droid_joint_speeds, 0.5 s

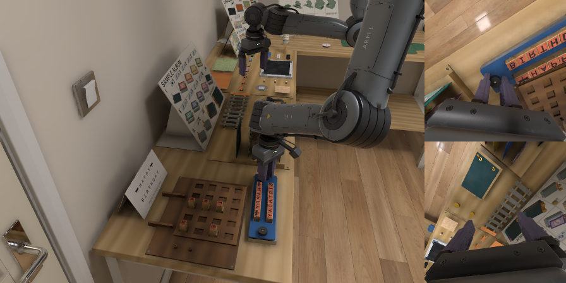R joints -15 4 -1 117 15 -102 32, 340 -272 210, 0 0 -100, 71 71 0, 94. L joints 8 33 -59 92 -47 -58 65, 245 150 37, 0 0 -100, 64 77 0, 25. Torso joints 771. Base. Camera 238 953 735, 18 -79 -58, -98 -20 -2

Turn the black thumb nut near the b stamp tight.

[0.00, 0.00, 0.00, 0.00, 0.00, 0.00, 0.00, 0.00, 0.08, 0.02, -0.11, 0.00, -0.02, 0.04, -0.24, 1.00, 0.000, 0.000, 0.000, 0.000]
